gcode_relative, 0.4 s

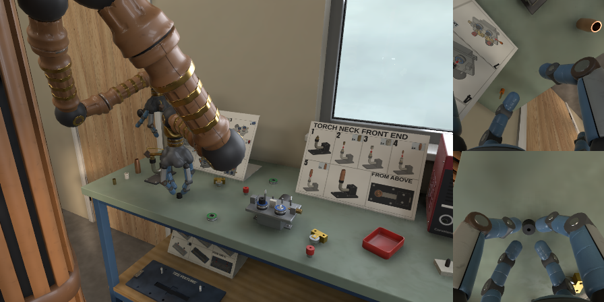R 423 186 44, 0 0 -100, 99 14 0, 36, tips 0 -28 179, 28 0 179, 0 28 179, -28 0 179. L 539 548 165, 0 0 -100, -90 -44 0, 51, tips 0 35 179, 145 0 158, 0 -35 179, -145 0 158. Base. Camera -91 -793 606, 57 74 -35, 79 -61 -1

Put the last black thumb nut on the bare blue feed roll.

T1 G91 G1 X0.8 Y0.5 Z-16.7 A-0.1 B0.1 C0.5 S36.9
T2 G91 G1 X0.0 Y0.0 Z0.0 A0.0 B0.0 C0.0 S50.7
